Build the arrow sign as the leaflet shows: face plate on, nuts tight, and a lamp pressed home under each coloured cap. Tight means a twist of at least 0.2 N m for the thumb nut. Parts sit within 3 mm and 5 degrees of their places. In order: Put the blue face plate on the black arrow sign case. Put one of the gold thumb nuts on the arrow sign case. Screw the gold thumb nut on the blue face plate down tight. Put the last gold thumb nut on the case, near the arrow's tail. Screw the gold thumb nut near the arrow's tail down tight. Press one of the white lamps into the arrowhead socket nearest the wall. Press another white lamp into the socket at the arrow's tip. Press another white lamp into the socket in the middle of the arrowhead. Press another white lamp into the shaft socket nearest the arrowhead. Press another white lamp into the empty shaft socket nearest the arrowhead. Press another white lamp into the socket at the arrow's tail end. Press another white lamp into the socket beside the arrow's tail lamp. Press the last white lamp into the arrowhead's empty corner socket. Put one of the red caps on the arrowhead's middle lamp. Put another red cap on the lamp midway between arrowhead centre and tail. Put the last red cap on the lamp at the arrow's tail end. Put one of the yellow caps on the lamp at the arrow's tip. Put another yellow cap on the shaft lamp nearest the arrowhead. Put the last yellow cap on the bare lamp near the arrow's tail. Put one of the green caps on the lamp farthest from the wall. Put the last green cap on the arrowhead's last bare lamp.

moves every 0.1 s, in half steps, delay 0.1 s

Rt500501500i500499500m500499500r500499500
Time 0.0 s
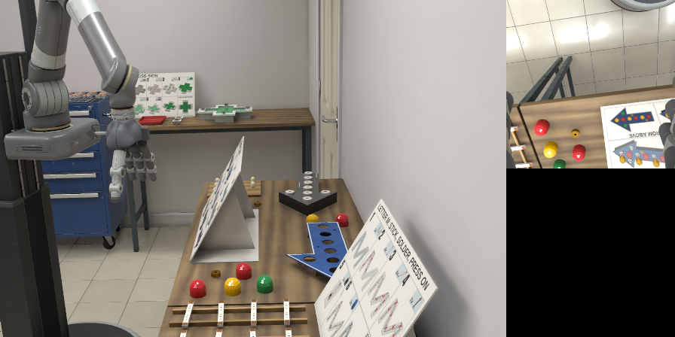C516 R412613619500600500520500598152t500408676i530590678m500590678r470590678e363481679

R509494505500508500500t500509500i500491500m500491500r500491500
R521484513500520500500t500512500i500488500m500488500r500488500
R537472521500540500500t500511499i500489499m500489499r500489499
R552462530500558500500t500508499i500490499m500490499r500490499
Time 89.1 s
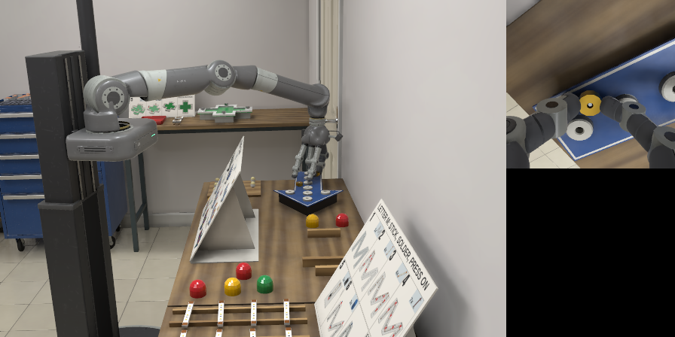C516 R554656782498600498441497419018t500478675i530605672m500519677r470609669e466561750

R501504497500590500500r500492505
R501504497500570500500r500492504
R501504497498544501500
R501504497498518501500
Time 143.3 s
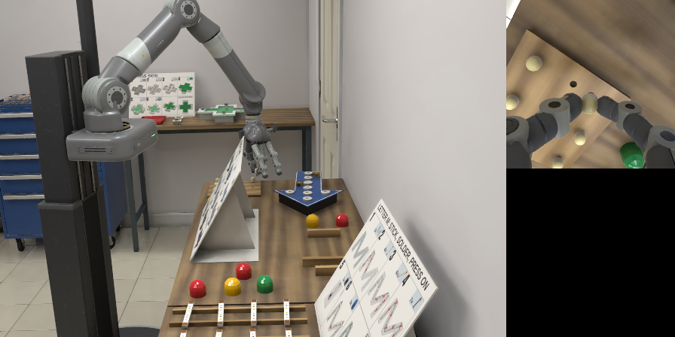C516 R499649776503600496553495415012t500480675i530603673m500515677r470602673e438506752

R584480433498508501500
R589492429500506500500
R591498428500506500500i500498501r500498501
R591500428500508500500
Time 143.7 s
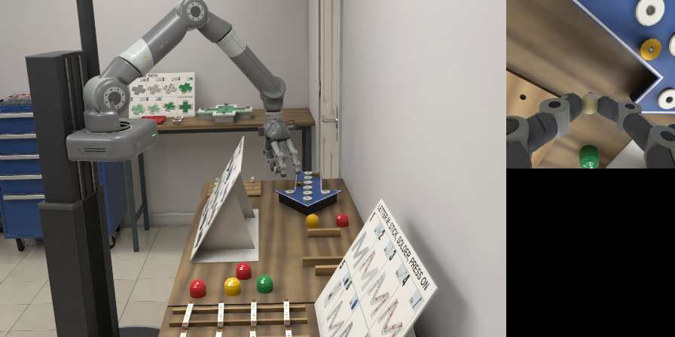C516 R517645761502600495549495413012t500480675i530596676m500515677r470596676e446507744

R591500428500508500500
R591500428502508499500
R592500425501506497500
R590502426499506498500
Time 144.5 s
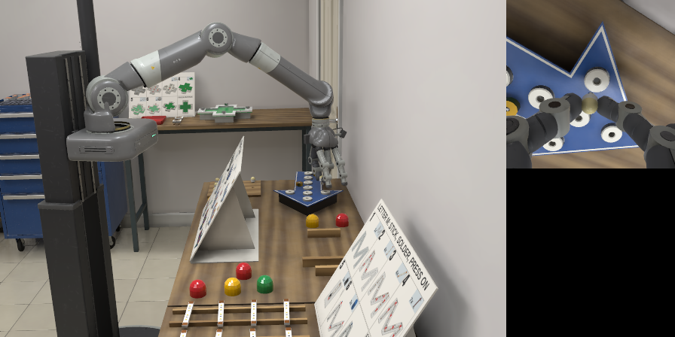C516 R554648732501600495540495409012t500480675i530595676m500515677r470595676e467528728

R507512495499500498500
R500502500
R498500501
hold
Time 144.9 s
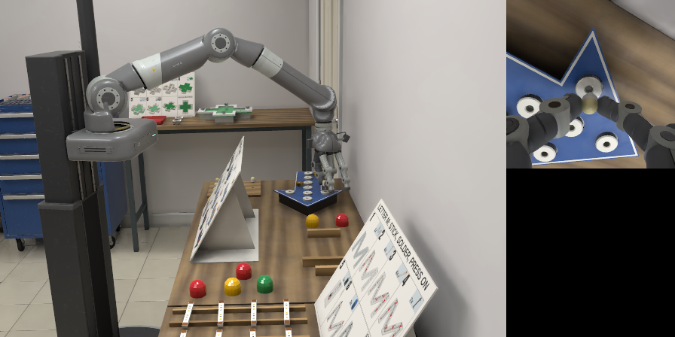C516 R555650731502600495540495408012t500480675i530595676m500515677r470595676e469532727

R502506499
R502518499
R503526501
R503524501
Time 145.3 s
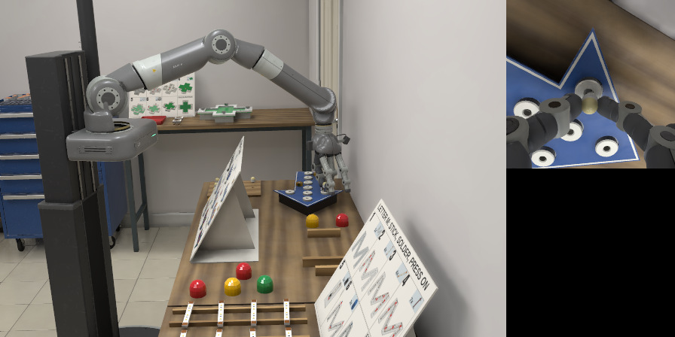C516 R556653731502600495540495408012t500480675i530595676m500515677r470595676e469533727

R499518498
hold
R499506498
hold
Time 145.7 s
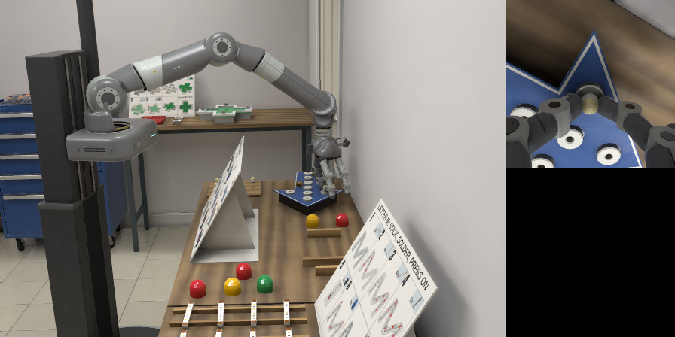C516 R556655731502600495540495408012t500480675i530595676m500516678r470595676e470536727

hold
R500500500
R500496500
hold
R500496500
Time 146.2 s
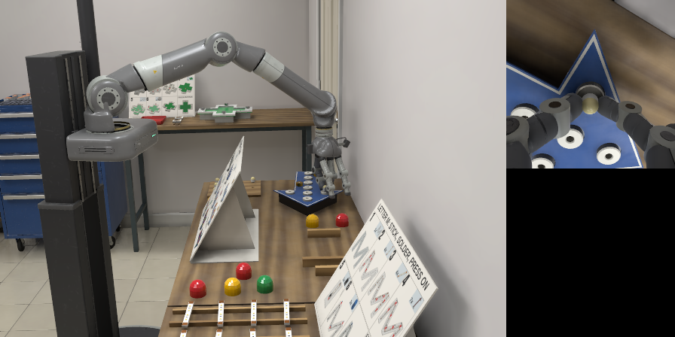C516 R556655731502600495539495408012t500481675i530595676m500516678r470595676e470535727

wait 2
Rt500506498m500489496
Rt500499500m500499500
Rt500498500m500501500
Rt500497500m500502500
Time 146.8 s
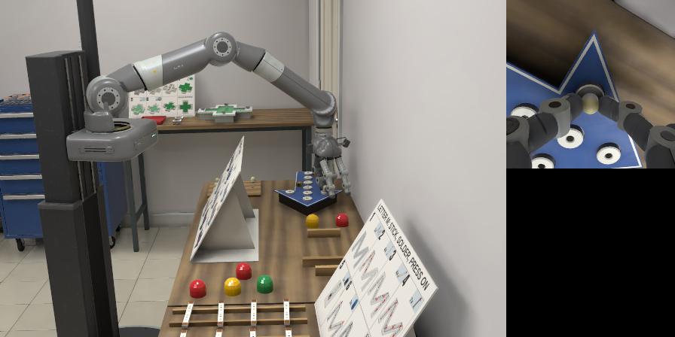C516 R556655731502600495539495408014t500480675i530595676m500517679r470595676e470535727

Rt500497500m500503499
R499496498500498500500t500494500i500508496m500508499r500508496
R499476498i500517491r500517491
R493458503i500520488m500505500r500517490
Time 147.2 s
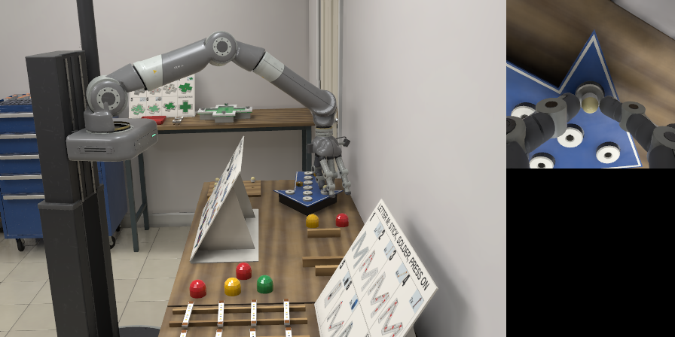C516 R556654731502600495540495409021t500476675i530596676m500521678r470596676e470535727

R461452517500494500500i500519487r500516489
R427460532500488500500r500513490
R405476541500482500500i500509493r500511491
R394492546499480503500r500507494
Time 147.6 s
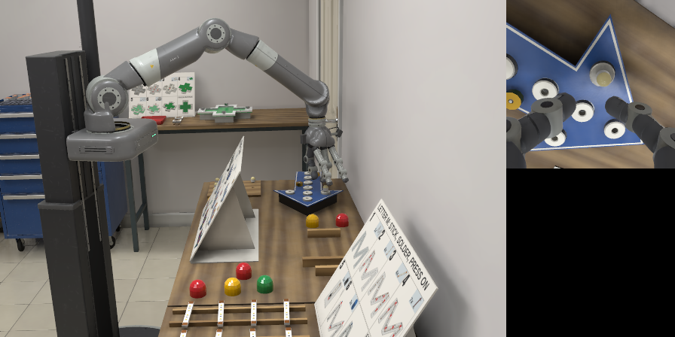C516 R548645735503600496544495411030t500473675i530619662m500525678r470617663e464522729

R390500548499478503500i500503497r500504497e450436515
R390500548500478500500
R387500547500478500500i500502498
R390500548499478503500i500504496
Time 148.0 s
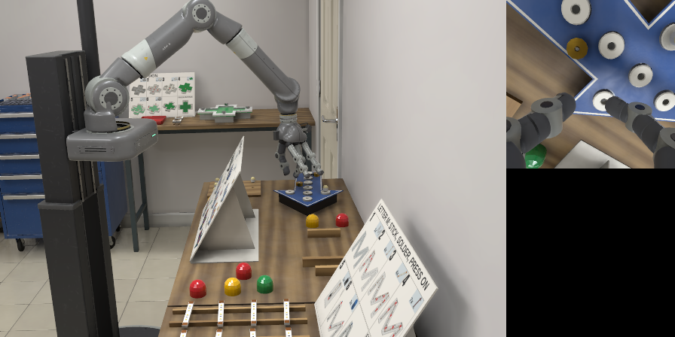C516 R527644744504600496557494418030t500472675i530622659m500525678r470625657e452507733

R391500550499478503500
R390500548499476503500
R389500546501478502500
R392504547501482502500
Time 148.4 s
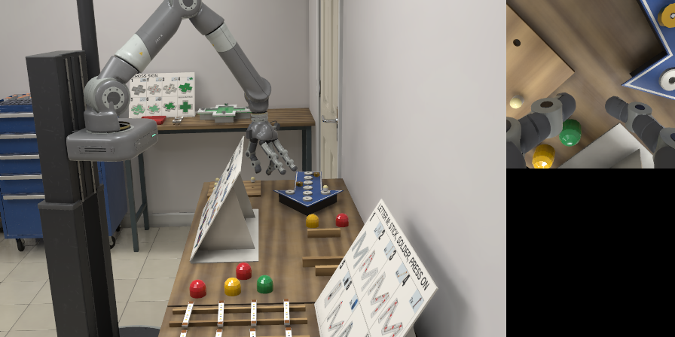C516 R500644756504600496572494431030t500472675i530622660m500525678r470624657e440497737

R401518543499486503500
R416532537499488503500
R447542523
R476542510
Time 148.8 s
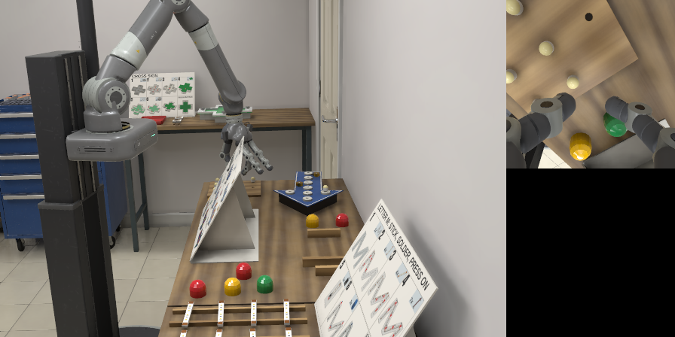C516 R478648765504600497580495440030t500472675i530622660m500525678r470624657e431494743

R492528501
hold
hold
hold
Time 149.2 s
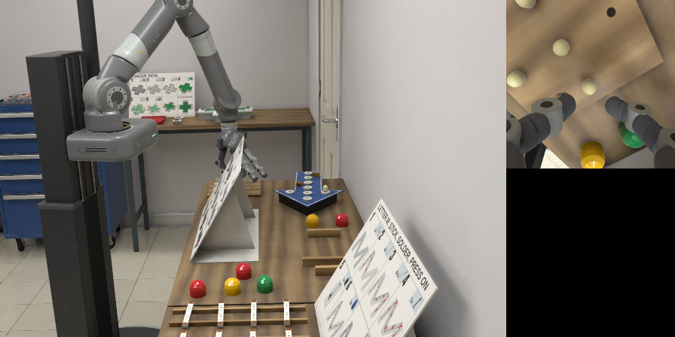C516 R475654766504600497580495440030t500472675i530622660m500525678r470624657e433497746

R503516501
R503530501
R502538499
R502538499
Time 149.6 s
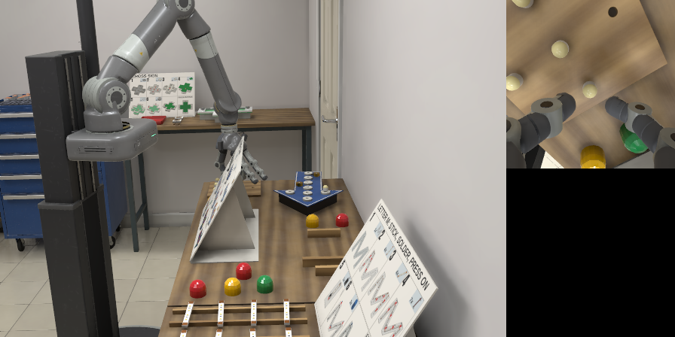C516 R475657767503600497580495440030t500472675i530622660m500525678r470624657e435499748

R502534499501500497500
R500526500
hold
R500502500
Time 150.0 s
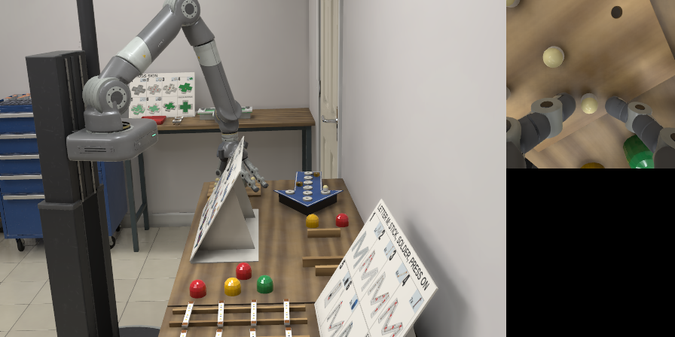C516 R475664767504600497580495440030t500472675i530622660m500525678r470624657e439504751

Rt500499501
hold
Rt500502501i500503497m500496500
Rt500510501m500489500
Rt500508500m500493500
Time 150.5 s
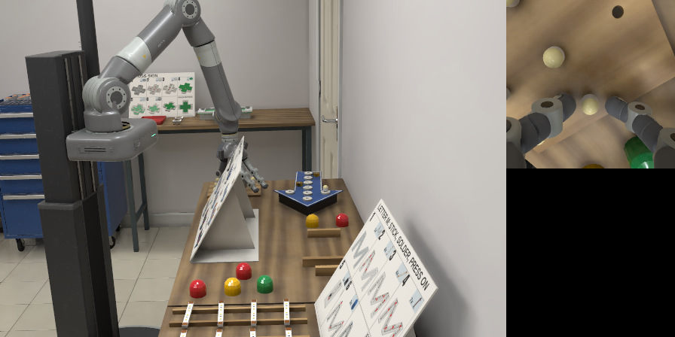C516 R475665767504600497580495440029t500473675i530622660m500525678r470624657e439504750

Rt500505499i500503498m500495498r500499500
R501504497t500509497i500499500m500487495r500496503
Rt500514495i500495504m500479492r500493506
R499498498t500514495i500492506m500480492r500492506
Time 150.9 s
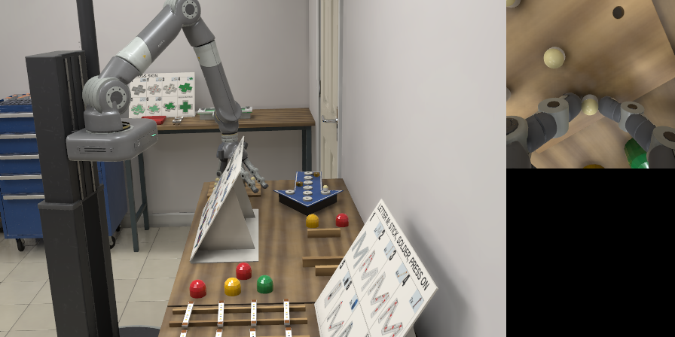C516 R475665767504600497580495440016t500479676i530622660m500518677r470623658e439504750

R501478497i500492506r500492506
R505454496i500492506r500492506
R524438481i500492505r500492505
R549436461i500492505r500492505
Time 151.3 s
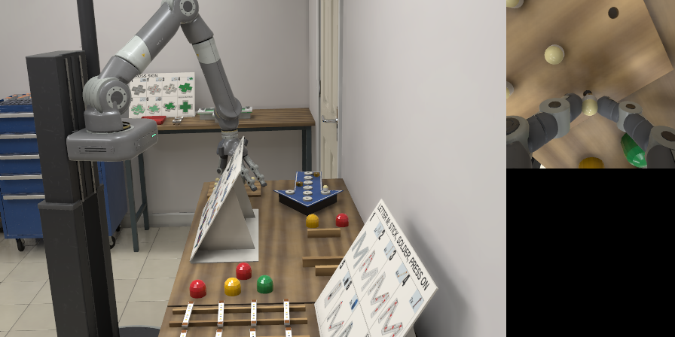C516 R476660766505600497580495440012t500480675i530613667m500516677r470613666e436501748

R573456442i500492505r500492505
R589480429i500492505r500492505
R596494424i500492504r500492505
R597498423
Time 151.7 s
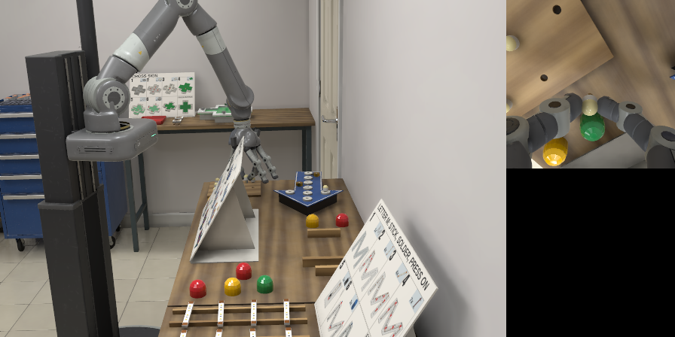C516 R487651757505600497580495440012t500480675i530604672m500516677r470605671e439497737

R597500423
R597500423500500500500i500497501r500499500
R597500421
R597500421
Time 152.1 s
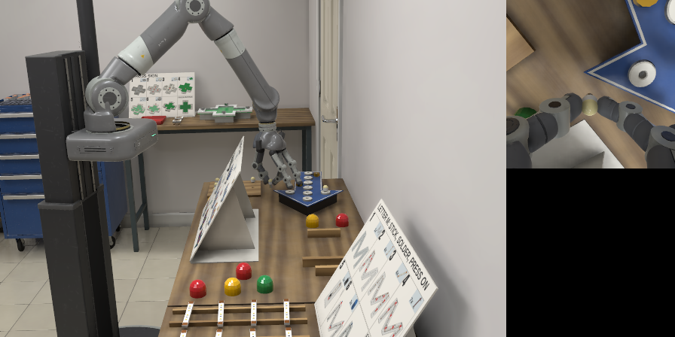C516 R512650738504600497580495440012t500480675i530597675m500516677r470598676e451502726

R594500425r500498501
R587500430
R569500444
R547500462
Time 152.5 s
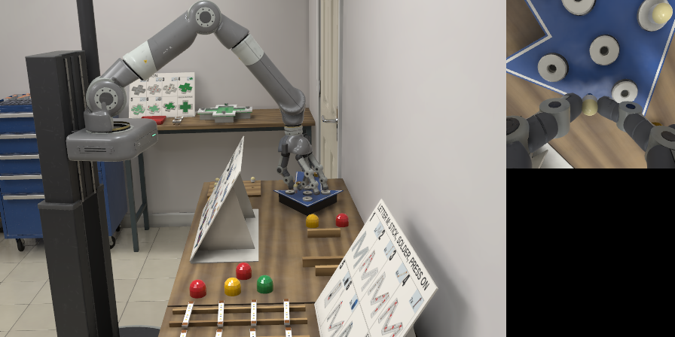C516 R532650721503600497580496440012t500480675i530595676m500516677r470596676e460511716

R523498483
R507498495e502502490
hold
hold
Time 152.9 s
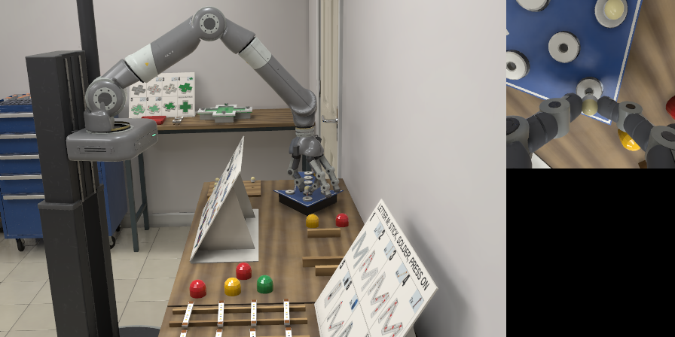C516 R539650716504600497580495440012t500480675i530595676m500516677r470596676e463515713

hold
hold
R499500503
hold
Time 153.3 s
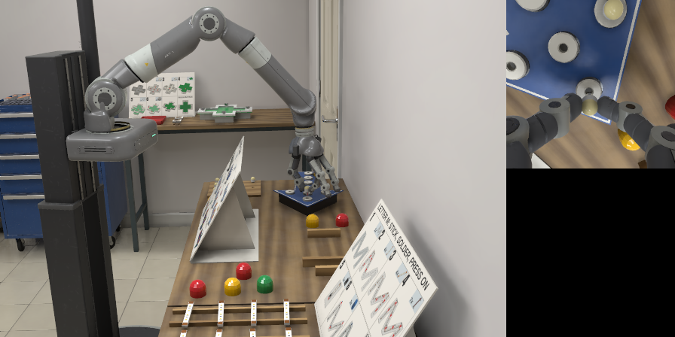C516 R539650716504600497580495440012t500480675i530595676m500516677r470596676e463514712

hold
hold
R502510499
R503518501
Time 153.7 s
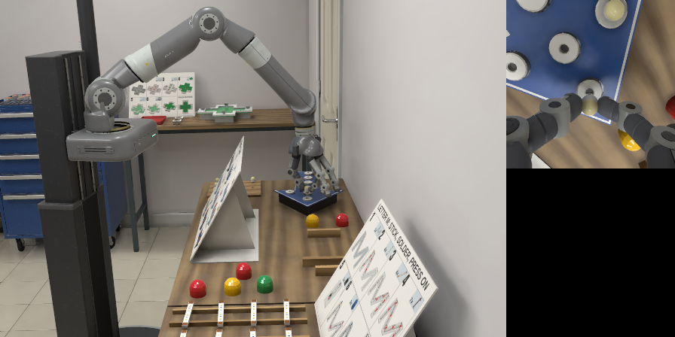C516 R539650716504600497580495440012t500480675i530595676m500516677r470596676e463514713

R503520501
R501516502
R500516500
R500514500
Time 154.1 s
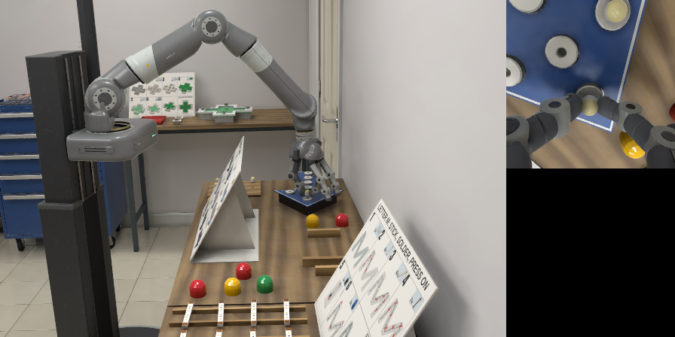C516 R539654716504600497580495440012t500480675i530595676m500516677r470596676e465517713

R500510500
R500506500
hold
hold
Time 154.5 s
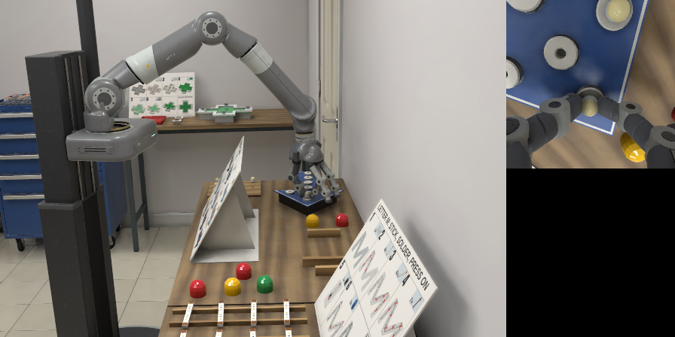C516 R539655716504600497580495440012t500480675i530595676m500516677r470596676e465518713

R500500500
R500496500
R500496500
Rt500509497i500499501m500488495r500499500
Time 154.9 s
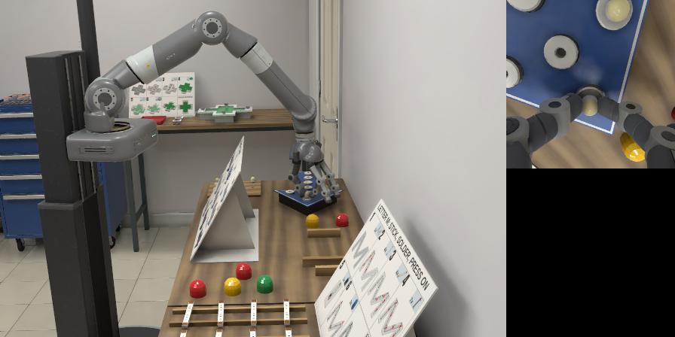C516 R539655716504600497580495440012t500480675i530595676m500516677r470596676e465518713

R501496502t500510496m500485494
Rt500512496i500499500m500483493
Rt500509497m500486495
Rt500503499i500501500m500495498
Rt500499500m500501500
R500496500500498500500t500498500m500502500
R500498500t500497500m500503500
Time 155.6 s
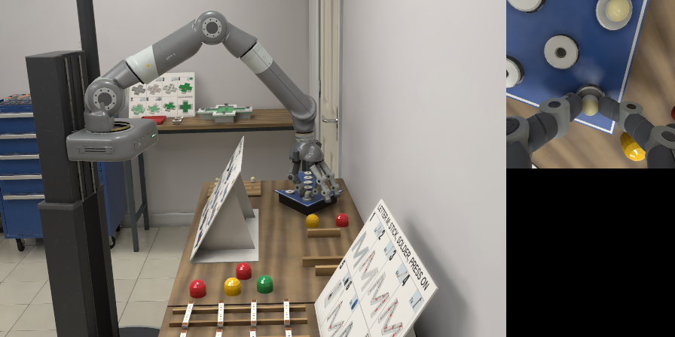C516 R539655716504600497580495440015t500479675i530595676m500517678r470595676e465517713

Rt500496500m500504500
R500496500t500495500i500514492m500506500r500514492
R498476501i500521487r500520489
R494456507t500497500i500520487m500504500r500522486
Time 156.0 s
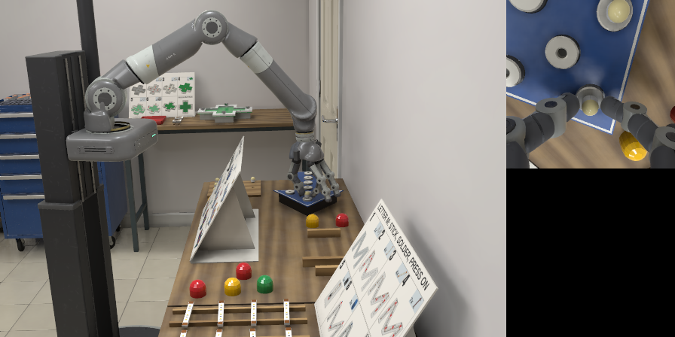C516 R539654716504600497581495441023t500476676i530598675m500522678r470597675e465517713

R477452538i500515489r500517488
R459462572i500510492r500511491
R445480596t500499500i500507494
R439494605r500503497
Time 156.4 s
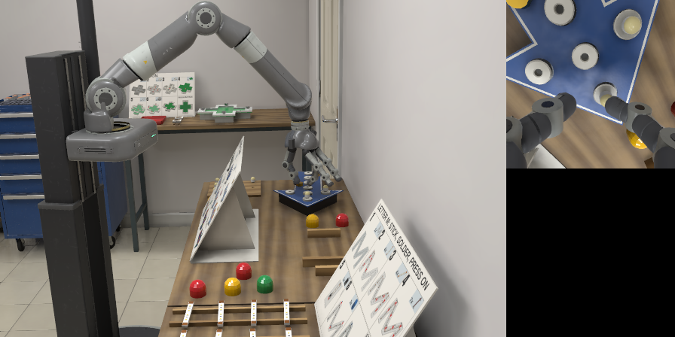C516 R534645724505600497581495441029t500473676i530620661m500525678r470621660e459509717

R437500606i500503498
R438500608r500501499
R438500608
R438500608
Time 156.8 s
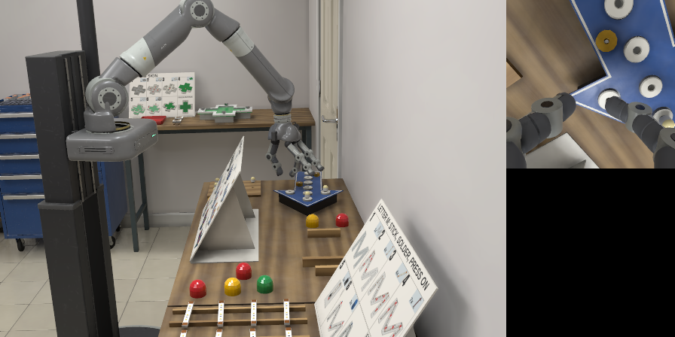C516 R521644748505600497580495441030t500472676i530625656m500525678r470624657e451505730

R439500607r500501500
R438502608
R438500608
R439502605
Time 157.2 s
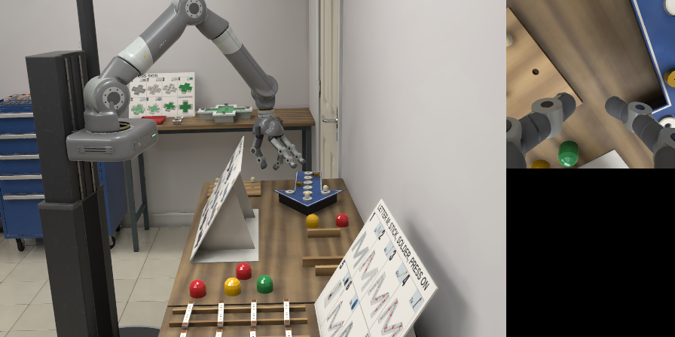C516 R507644772504600497580495441030t500472676i530625657m500525678r470625656e444504743

R444516596
R451534584
R469544555
R484544524
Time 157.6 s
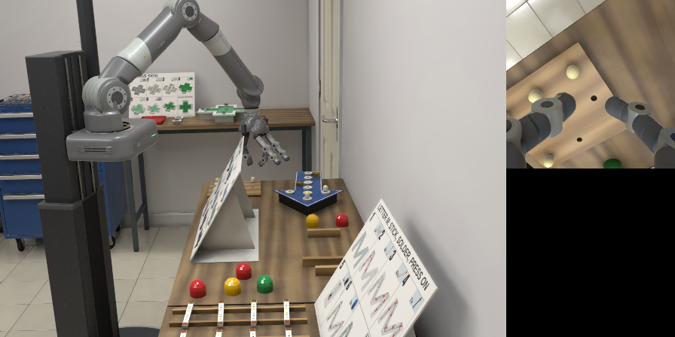C516 R496647791504600497580495441030t500472676i530625657m500525678r470625657e438507755

R495526504
hold
hold
R500500500
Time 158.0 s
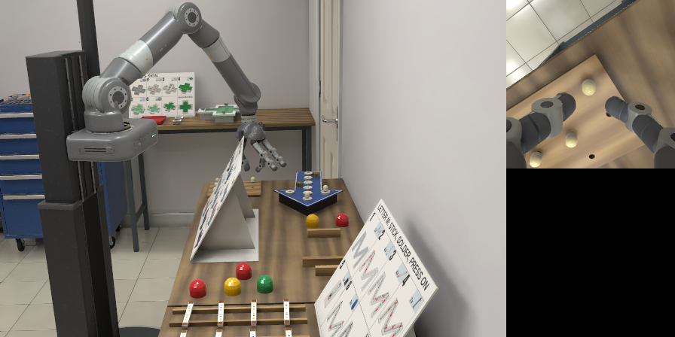C516 R493654796504600497580495441030t500472676i530625657m500525678r470625657e438511758

hold
R500508500
R500522500
R502534499
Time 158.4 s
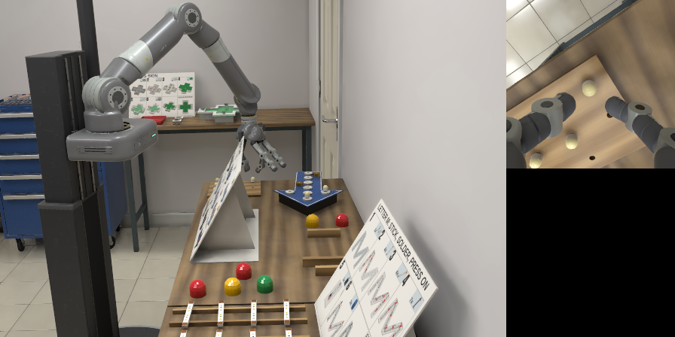C516 R493655796504600497581495441030t500472676i530625657m500525678r470625657e439511758

R502540499
R499538498
R499528498
R500518500
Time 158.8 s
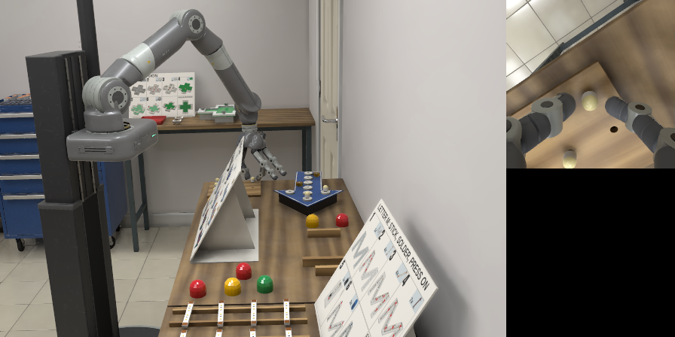C516 R493664796504600497581495441030t500472676i530625657m500525678r470625657e441517760

hold
hold
Rt500503500m500496500
Rt500511500m500489500
Rt500501500m500498499
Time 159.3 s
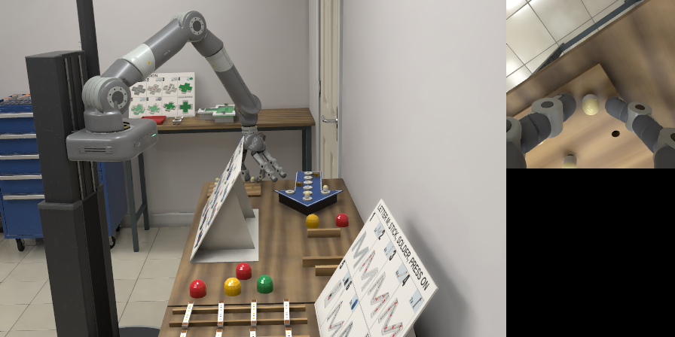C516 R493665797504600497581495441029t500473675i530625657m500525678r470625657e442518761

Rt500506499i500498502m500492497r500498502
Rt500511497i500494505m500484494r500494505
R501502497t500515495i500491508m500479492r500491507
R501498497i500492507r500492506
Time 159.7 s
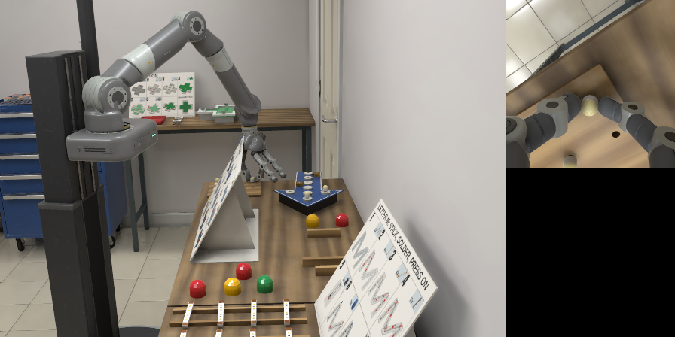C516 R493665797504600497581495441014t500479675i530623659m500516676r470623659e442518761

R501480497i500492506r500492506
R503456497t500510497i500492506m500485495r500492505
R511434484t500506498i500494504m500492497r500492505
R520426470t500504499i500498501m500494498r500492505
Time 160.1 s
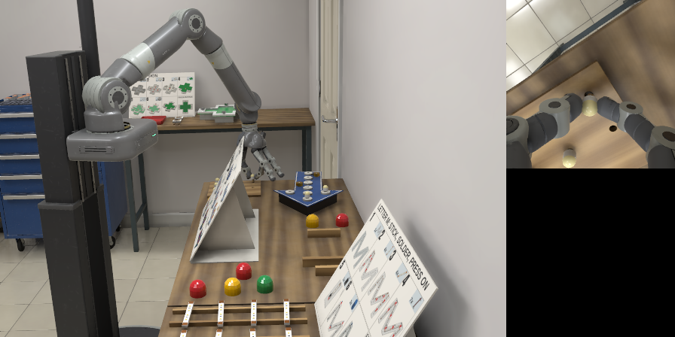C516 R493661796504600497580495441012t500480675i530610669m500516676r470612667e441515760

R537436449t500505498m500492497r500492505
R550454430t500507498m500490497r500492505
R559474415t500508497m500487495r500492504
R565486409t500505499i500504497m500493498r500494503
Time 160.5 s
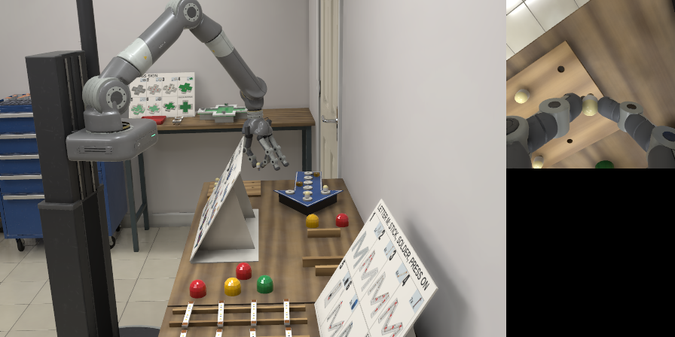C516 R501647786504600497580495441013t500480675i530603673m500516677r470602673e441506750

R569496407t500506498m500491497r500496502
R570500404t500505498m500492497r500496501
R568500405t500507497m500490496
R568500405500502500500t500508497m500487495r500499500
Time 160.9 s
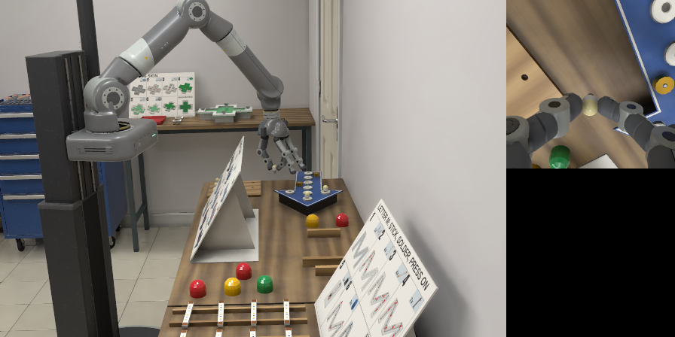C516 R516645765504600497581495441013t500480675i530602674m500516677r470596676e448507739

R568500405t500507498m500489496
R570500404t500508497m500487495
R567502408499500498500t500504498m500493497r500499501
R560508417t500506498m500491497r500499501
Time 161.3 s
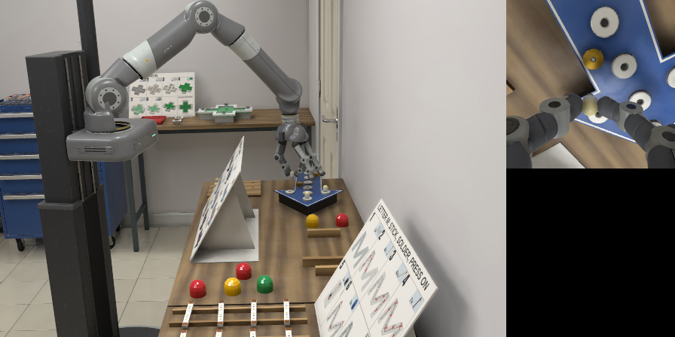C516 R531645744503600497580496440013t500480675i530601674m500516677r470595676e457511728

R539520444t500504498m500493497
R521530469
R509520490t500506498m500491497
R501506497t500505499m500493498
